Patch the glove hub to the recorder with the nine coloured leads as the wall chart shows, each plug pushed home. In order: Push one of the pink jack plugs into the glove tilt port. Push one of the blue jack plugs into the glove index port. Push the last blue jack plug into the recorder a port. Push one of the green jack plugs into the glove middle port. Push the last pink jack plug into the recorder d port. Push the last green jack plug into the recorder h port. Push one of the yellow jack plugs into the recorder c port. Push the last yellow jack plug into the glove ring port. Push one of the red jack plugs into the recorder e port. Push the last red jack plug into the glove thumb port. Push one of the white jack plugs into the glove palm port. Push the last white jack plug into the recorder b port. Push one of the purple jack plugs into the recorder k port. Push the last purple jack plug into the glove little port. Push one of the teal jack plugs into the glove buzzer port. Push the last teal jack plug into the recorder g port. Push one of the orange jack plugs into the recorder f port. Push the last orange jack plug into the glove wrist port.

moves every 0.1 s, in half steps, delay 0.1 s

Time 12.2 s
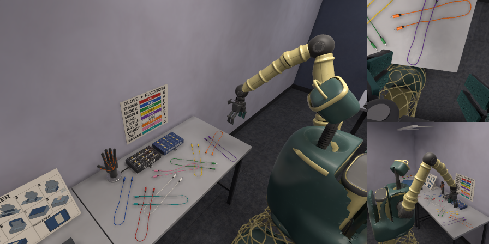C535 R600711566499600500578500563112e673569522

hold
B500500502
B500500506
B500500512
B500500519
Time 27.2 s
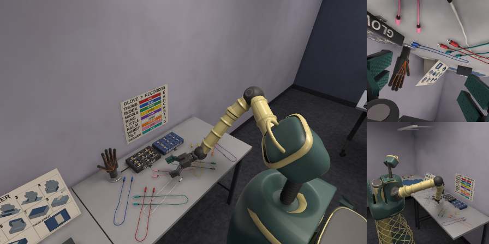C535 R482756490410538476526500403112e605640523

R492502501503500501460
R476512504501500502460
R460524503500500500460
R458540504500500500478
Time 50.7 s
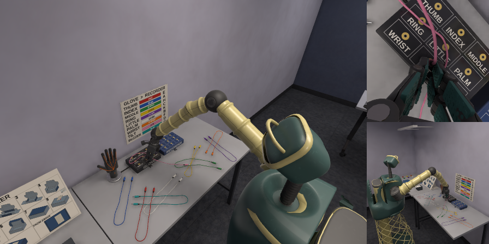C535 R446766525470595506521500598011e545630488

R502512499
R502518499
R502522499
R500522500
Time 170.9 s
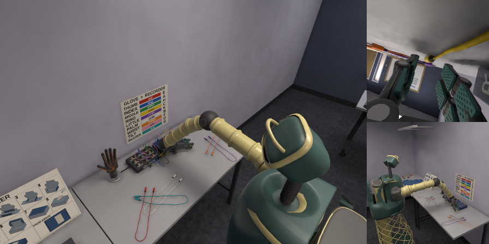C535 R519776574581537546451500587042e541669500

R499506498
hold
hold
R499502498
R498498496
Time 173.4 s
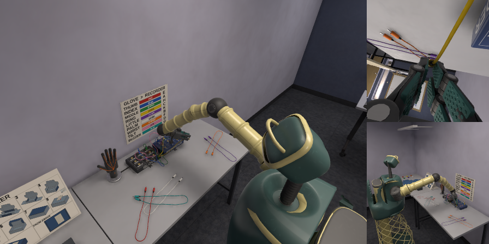C535 R509750568573560533458500591011e551646501

R429426464489512526500e517460495
R429434464490512528500e516468498
R426442461488512529500e509476496
R416460454489512531500e503488497
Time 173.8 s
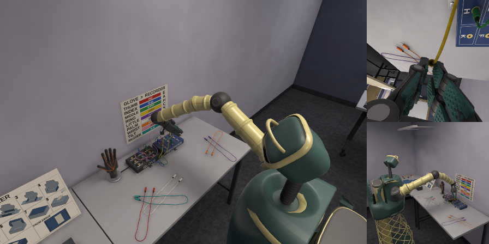C535 R491734559559578520467500594011e554638500

R411480452490514532500
R414496453490514532500
R414504453490512534500
R416506453492512534500
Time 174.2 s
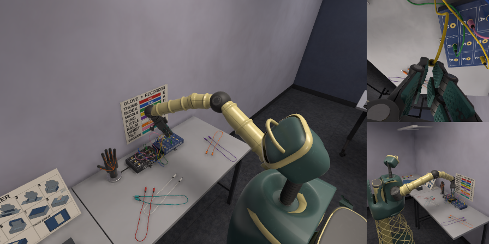C535 R474733549543590510475500597011e553638499

R413506451493512535500e500508504
R412506450493514535500e500510506
R413508451493514535500e502508504
R412510450496512536500e498504501
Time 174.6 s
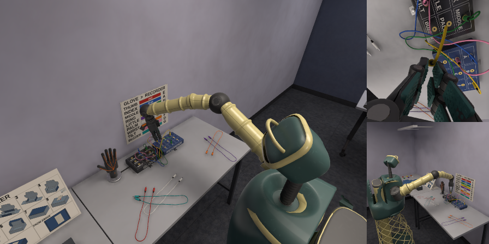C535 R455734539519598503485500599011e551640499

R412508450497512536500e498504501
R413508451497512536500
R416512453497512536500
R426522457497514536500
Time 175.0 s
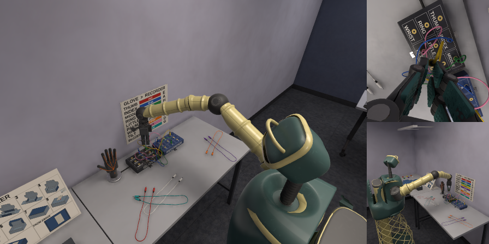C535 R436736528494600500494500600011e550641498

R442536463497514536500
R461554473499512535500
R481570486501510534500e524518527
R493576494500508526500e521524524
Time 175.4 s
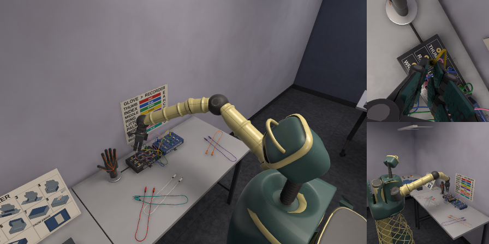C535 R427747522469595501503500600011e552643501

R498572496500504515500e502530514
R499558498500502506500e497528508
R502540499
R504520498
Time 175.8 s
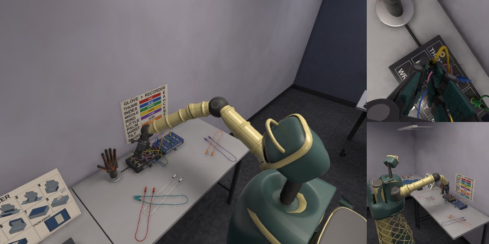C535 R426759521463593502505500600011e552649503

R503506501
hold
R499500498
hold
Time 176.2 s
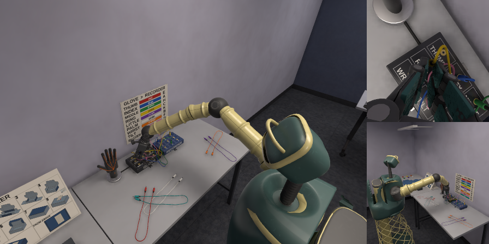C535 R427760521463593502505500600011e552649503

hold
R497504497
R496512495
R497514497
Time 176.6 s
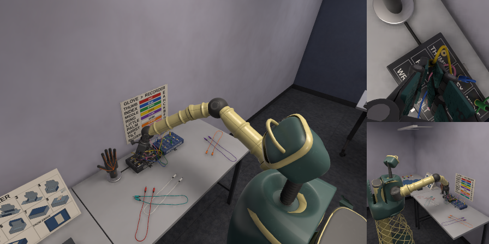C535 R426761521463593502505500600011e551650503

R500510500
R502508499
R501510497
R499510498
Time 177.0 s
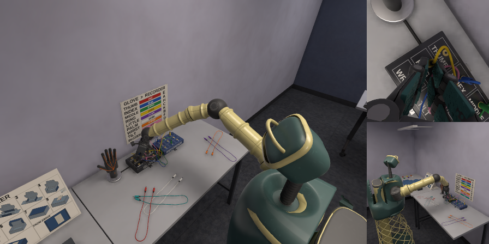C535 R426763521462593502505500600011e551651503

R500508500
hold
hold
R500502500
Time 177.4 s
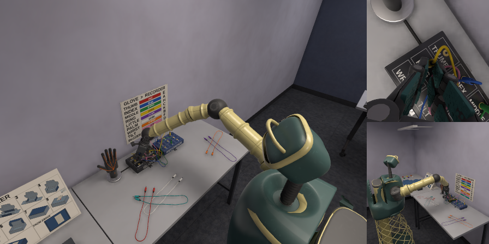C535 R426764521462592502505500600011e551651503

R500498500
R501498502
hold
R500502500
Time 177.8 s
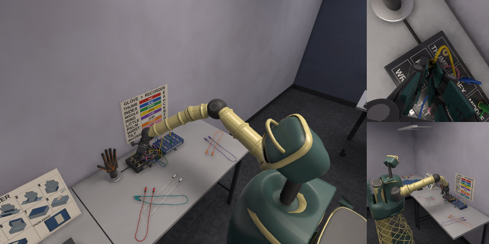C535 R426763521463593502505500600011e551651503

R500506500
R500506500
hold
hold
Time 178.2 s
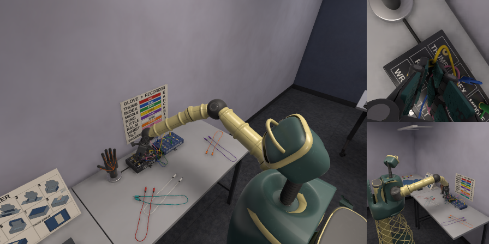C535 R426764521462593502505500600011e551652503

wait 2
R500508500
R499516498
R499520498
R500520500
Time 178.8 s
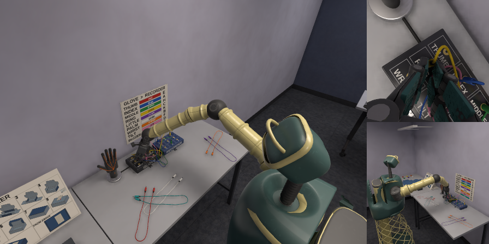C535 R426766521462592502505500600011e550652503

R500520500
R500520500
hold
hold
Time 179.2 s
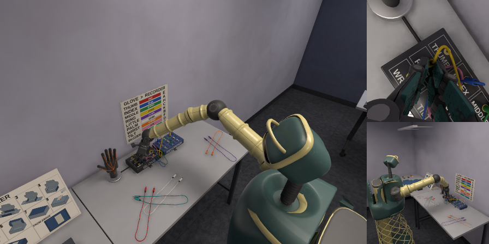C535 R426767521462592502505500600011e550653503

R500508500
R500502500
R500500500
hold
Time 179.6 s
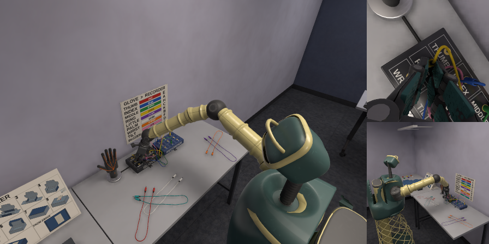C535 R426766521463593502505500600011e550653503

hold
R501500502500500500514
R500500500500500500508
hold
hold
